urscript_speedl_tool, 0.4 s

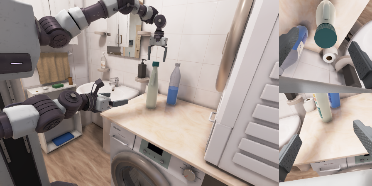R -93 244 554, 56 21 80, 82 0 -57, 104. L 123 83 901, 0 100 0, -90 0 44, 100. Camera 1332, 3 35 93, 100 -7 0

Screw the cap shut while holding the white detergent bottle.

speedl(in_tool([0.000, 0.000, -0.001, 0.00, 0.00, 0.00]), a=5) # right
rq_move(0) # right
speedl(in_tool([0.080, 0.053, -0.084, 0.00, 0.00, 0.00]), a=5) # left
rq_move(10) # left
